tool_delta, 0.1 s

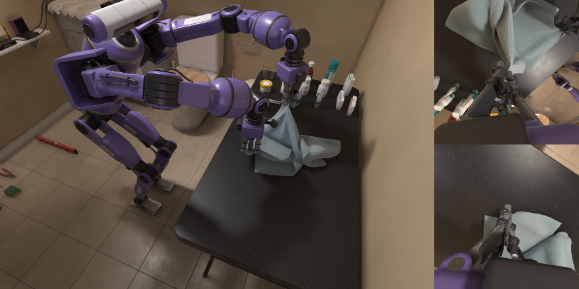R 138 757 695, 1 100 1, 18 -1 98, 0. L 295 613 842, 7 100 -3, -90 5 -44, 0. Camera 833, 0 72 69, 100 0 0

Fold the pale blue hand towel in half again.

R494496474500500489501 L500500500500500500502
